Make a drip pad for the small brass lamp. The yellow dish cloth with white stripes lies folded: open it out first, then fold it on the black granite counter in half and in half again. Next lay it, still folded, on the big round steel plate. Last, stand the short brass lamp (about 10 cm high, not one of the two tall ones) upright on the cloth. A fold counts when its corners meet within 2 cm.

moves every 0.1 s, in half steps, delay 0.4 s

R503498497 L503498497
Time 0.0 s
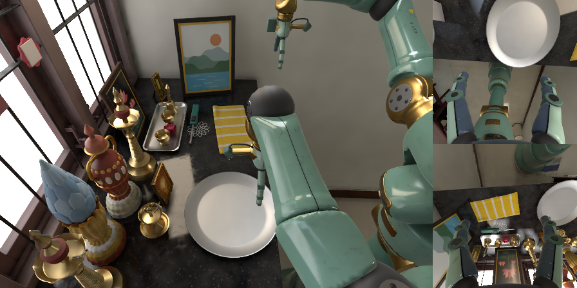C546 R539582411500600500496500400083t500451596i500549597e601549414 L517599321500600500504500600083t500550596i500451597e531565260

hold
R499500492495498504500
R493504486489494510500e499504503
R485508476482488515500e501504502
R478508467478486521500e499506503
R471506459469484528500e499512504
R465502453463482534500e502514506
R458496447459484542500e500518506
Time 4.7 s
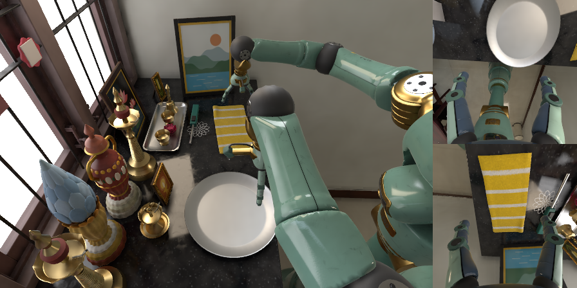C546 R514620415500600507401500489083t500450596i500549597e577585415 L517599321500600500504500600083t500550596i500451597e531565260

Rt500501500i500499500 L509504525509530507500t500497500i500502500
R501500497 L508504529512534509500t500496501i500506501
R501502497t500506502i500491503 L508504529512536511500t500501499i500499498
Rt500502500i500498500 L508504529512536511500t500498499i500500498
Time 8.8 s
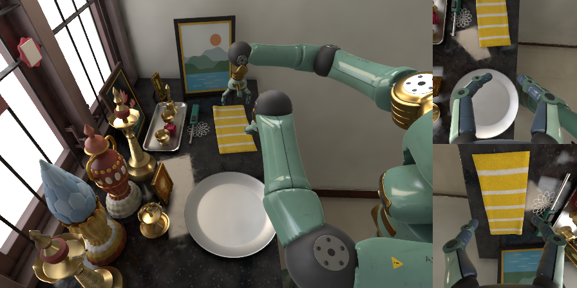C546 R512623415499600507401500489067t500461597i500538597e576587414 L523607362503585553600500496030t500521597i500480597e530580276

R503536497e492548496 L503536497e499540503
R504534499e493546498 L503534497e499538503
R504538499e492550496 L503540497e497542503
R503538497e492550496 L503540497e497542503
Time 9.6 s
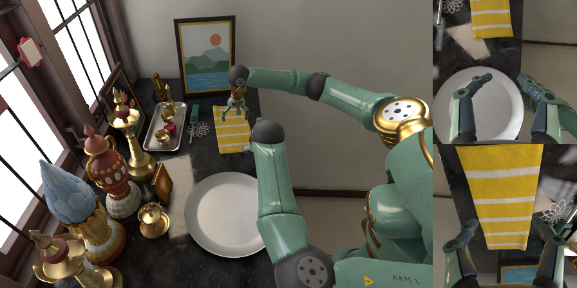C546 R512641415499600507401500489067t500461597i500538597e576607413 L523625361503585553600500496030t500521597i500480597e530596276

hold
hold
hold
hold
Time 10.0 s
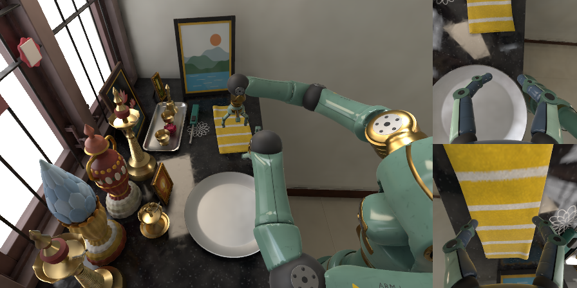C546 R512648415499600507401500489067t500461597i500538597e575617413 L523631361503585553600500496030t500521597i500480597e529604276

E496496
E477477
E449448
E426424
E421419
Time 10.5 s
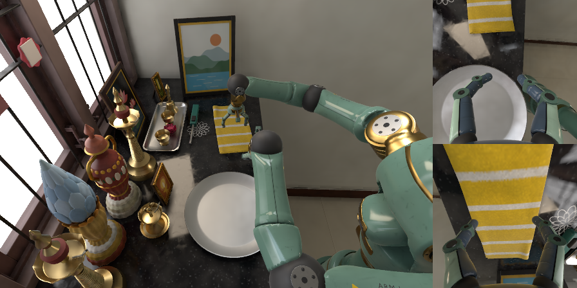C546 R512648415499600507401500489067t500461597i500538597e575618413 L523630361503585553600500496030t500521597i500480597e529604276

E438437
hold
hold
hold
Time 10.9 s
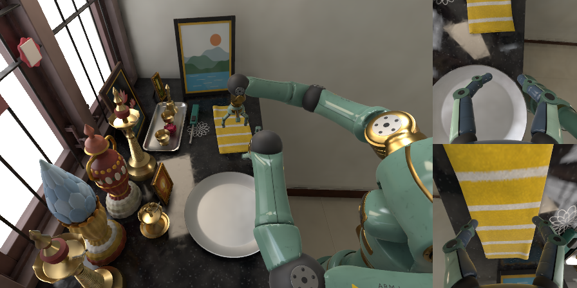C546 R512648415499600507401500489067t500461597i500538597e575618413 L523631361503585553600500496030t500521597i500480597e529604276

hold
hold
hold
R503500497
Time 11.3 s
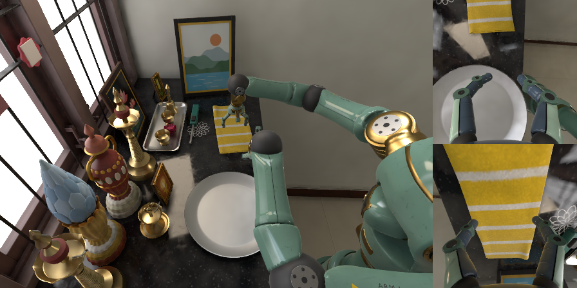C546 R512648415499600507401500489067t500461597i500538597e575618413 L524631361503585553600500496030t500521597i500480597e529604276

R503512497
R502526499
R502530499
R503528497
R503516497
R503506497
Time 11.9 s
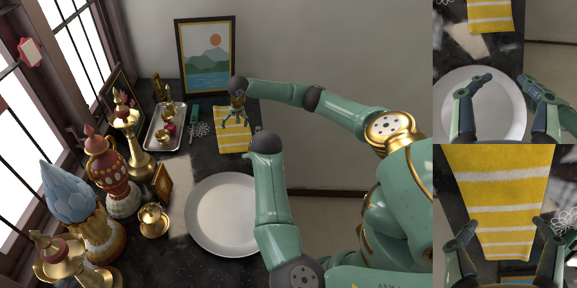C546 R512650415499600507401500489067t500461597i500538597e575618413 L523631361503585553600500496030t500521597i500480597e529604276

hold
hold
hold
R503500497
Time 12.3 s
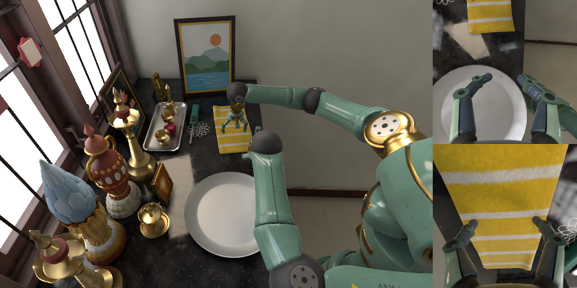C546 R512655415499600507401500489067t500461597i500538597e576620412 L524631361503585553600500496030t500521597i500480597e529604276

R503504497
R503508497
R502508496
R503508497
R503508497
R503506497
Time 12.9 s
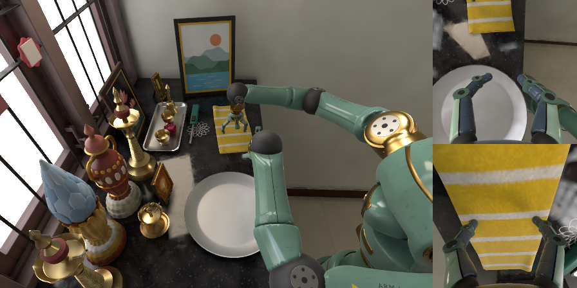C546 R512655415499600507401500489067t500461597i500538597e576620412 L523631361503585553600500496030t500521597i500480597e529604276

R503506497
R503508497
R503510497
R502498499i500499500
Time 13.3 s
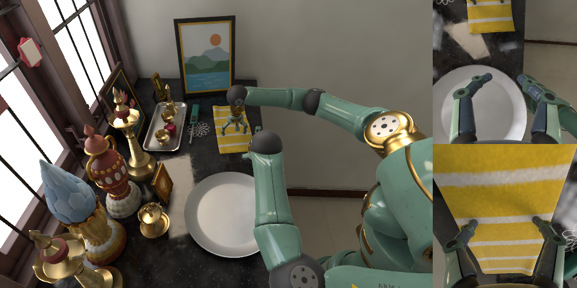C546 R512658415499600507401500489067t500461597i500538597e576621412 L523631361503585553600500496030t500521597i500480597e529604276

hold
hold
Rt500501500
hold
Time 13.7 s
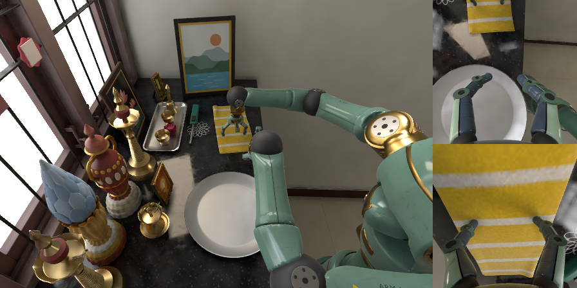C546 R512658415499600507401499489067t500461596i500539597e576621412 L524630361502585553600500496030t500521597i500480597e529604276

hold
R501498489500502500500
R499498469500506500500
R497500454500510500500t500501500
R496502447500512500500
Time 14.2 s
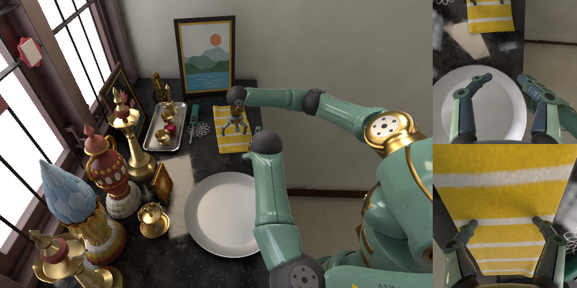C546 R512658415499600507401500489067t500461596i500539597e576621412 L524631361503585553600500496030t500521597i500480597e529604276

R495502443500512500500
R497502442499510498500
R497502444499510498500
R496504450500510500500i500498500
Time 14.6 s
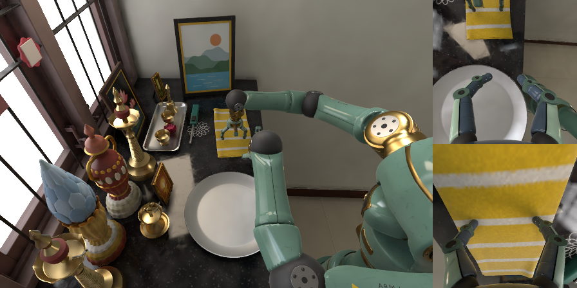C546 R512658409499600507400500494066t500461596i500539597e575622411 L524631361503585553600500496030t500521597i500480597e529604276

R497504457500508500500
R500502476
R502502490500502500500i500498501
hold
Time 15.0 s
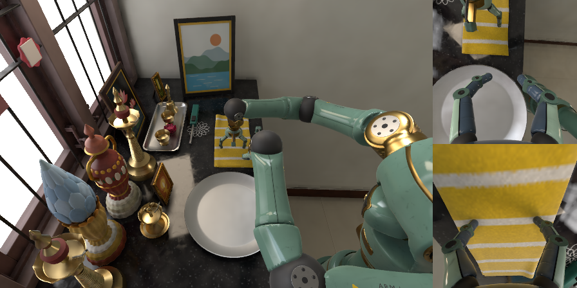C546 R510658398500600507400500502067t500461596i500539596e572625408 L524631361503585553600500496030t500521597i500480597e529604276

Rt500501501
R503494500504500499500t500502501i500496501 L501500507t500501500i500498500
R507472508511500498500t500506501i500489501e494474508 L498506531498500501500
R513452524518498500500i500489501e499458517 L496514554496500501500t500502500
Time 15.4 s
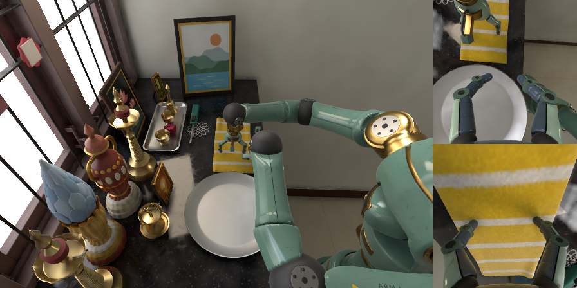C546 R510658394500600507400500505067t500461596i500539596e570627407 L523631361503585553600500496030t500521597i500480597e529604276

R522448550520498499500t500505500i500492500e514458522 L497524558t500501500
R532458570517500498500t500498499i500499499 L498532549497500500500t500497499i500504499
R536472580511500501500t500507499i500496499 L498536534498500501500t500492498i500509498
R537486585506500500500t500509500i500495500 L499536520t500499500i500501500
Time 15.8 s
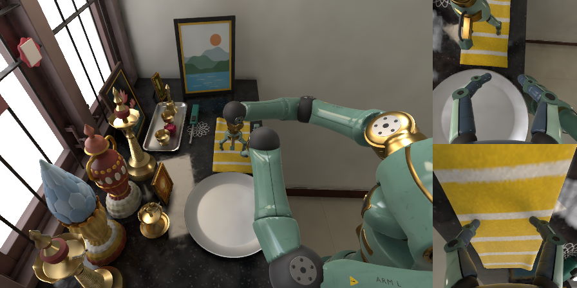C546 R510655395501599512400501505057t500465597i500533597e569625408 L523632366502585552600500496032t500522597i500478597e529604280

R538492586504500499500t500511500i500495500 L501536513t500496499i500506499
R536496580506500500500t500510500i500495500 L501532510500500500500t500500501i500500501
R528496566t500505500i500495500 L502526509t500495499i500507498
R521496545503500500500t500504500i500495500 L502518506t500501501i500498501
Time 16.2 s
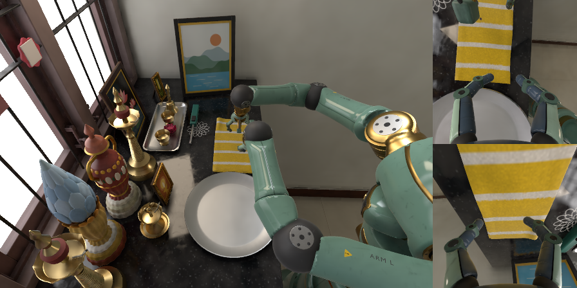C546 R516647411501597523400500504046t500470596i500527597e576616413 L522639376502586550600500496023t500517595i500483596e533606291

R511498522t500503499i500496499
Rt500507498i500491498
Rt500501500i500498500 L502498496
Rt500498501
